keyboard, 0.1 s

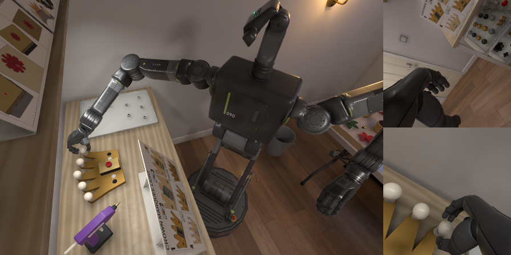R -507 835 551, 1 100 1, -98 1 -19, 38, tips 15 21 124, 24 73 126, 6 73 125, -10 39 63, -21 39 55. L 566 734 258, 4 89 -45, 94 11 32, 60, tips 15 -9 124, 21 -84 125, 4 -84 125, -12 -85 122, -27 -84 111. Base. Camera 896, 4 75 66, 100 -5 0

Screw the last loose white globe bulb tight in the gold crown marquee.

R> d1 q6
